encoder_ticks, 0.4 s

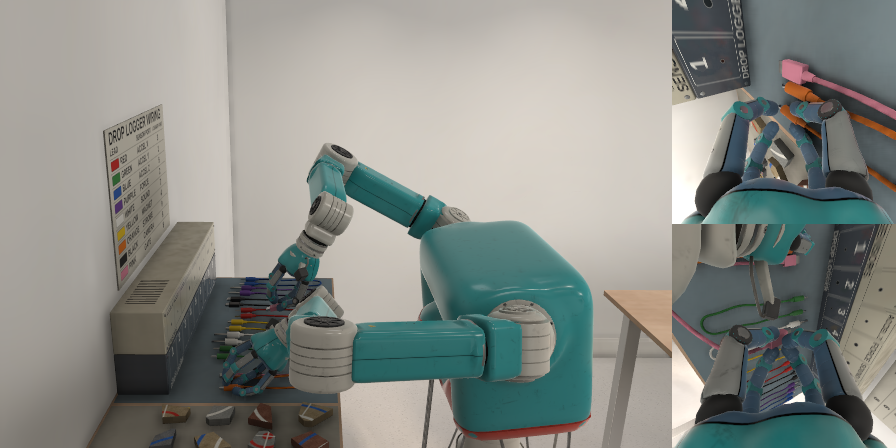R joints 120 39 -81 109 -94 84 -37, 460 -23 130, 50 0 -86, 60 -71 35, 8, tips 0 -16 122, 6 0 117, 0 5 116, -17 0 122. L joints 96 40 -85 116 -138 92 -27, 535 99 20, 76 11 -64, -35 -76 -55, 22, tips 0 18 122, 17 0 122, 0 -18 122, -17 0 122. Torso joints 278. Base. Camera 379 1142 650, -3 -96 -29, -100 3 2
3418,2488,1123,3286,975,3006,1622,8,0,-16,122,6,0,117,0,5,116,-17,0,122,3145,2508,1076,3371,478,3094,1745,22,0,18,122,17,0,122,0,-18,122,-17,0,122,278,0,0,2048

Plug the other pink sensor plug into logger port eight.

3417,2489,1124,3287,975,3006,1621,0,-1,-3,116,-3,0,111,0,-2,112,6,5,107,3138,2536,1072,3379,472,3077,1734,25,0,20,123,17,0,122,0,-17,122,-20,0,122,278,0,0,2048
